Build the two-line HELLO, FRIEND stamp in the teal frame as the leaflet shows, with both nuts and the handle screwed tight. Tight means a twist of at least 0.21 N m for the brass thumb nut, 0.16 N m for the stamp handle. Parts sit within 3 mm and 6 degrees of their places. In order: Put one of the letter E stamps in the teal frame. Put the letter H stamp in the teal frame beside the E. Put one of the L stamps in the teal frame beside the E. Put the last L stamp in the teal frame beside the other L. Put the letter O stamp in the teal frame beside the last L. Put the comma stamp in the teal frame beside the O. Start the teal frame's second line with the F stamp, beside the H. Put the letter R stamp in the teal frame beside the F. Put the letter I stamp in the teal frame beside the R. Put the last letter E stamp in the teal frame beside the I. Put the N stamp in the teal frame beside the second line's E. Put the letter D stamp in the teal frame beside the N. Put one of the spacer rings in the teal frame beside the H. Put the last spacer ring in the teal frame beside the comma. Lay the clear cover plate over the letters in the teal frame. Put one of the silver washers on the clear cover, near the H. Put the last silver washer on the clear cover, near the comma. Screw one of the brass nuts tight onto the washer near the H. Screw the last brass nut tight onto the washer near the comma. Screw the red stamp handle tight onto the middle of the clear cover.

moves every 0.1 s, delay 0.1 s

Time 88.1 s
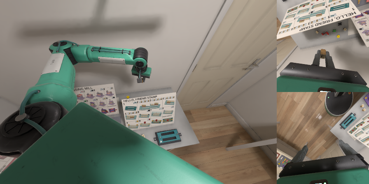C552 R634586256500600499413500549110e653569173 L510615364508597524405500533017e412561356 E529552

L506497479499518501500e503496502
Re501502503 L505498479499517501500e503499501
L505498479499517500500
L505500479499518500500
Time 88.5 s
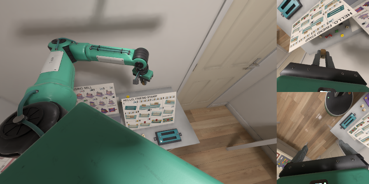C552 R634585256500600499413500549110e653570174 L512613355513597520417499556017e412558356 E529552

L505501479499518500500
L506501478500518500500
L506501478500518501500
L506501478499517501500
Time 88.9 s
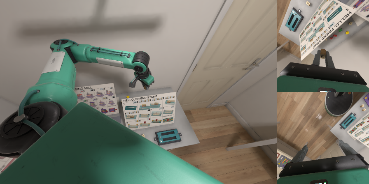C552 R634585256500600499413500549110e653569174 L515614346517597516435499576017e414559357 E529552

L506502478499517500500
L505504478500518500500
L504505477500518500500e509500502
Re500502503 L505506478500518500500
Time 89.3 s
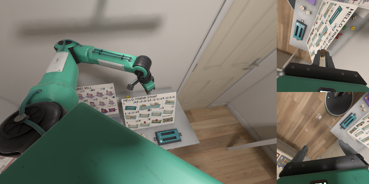C552 R634585256500600499413500549110e653569174 L518616337520597511457499590017e417560358 E529552

L506506480500518500500
L505508480499518500500e510504503
Re501502503 L505506480500517500500
L504509479500517500500
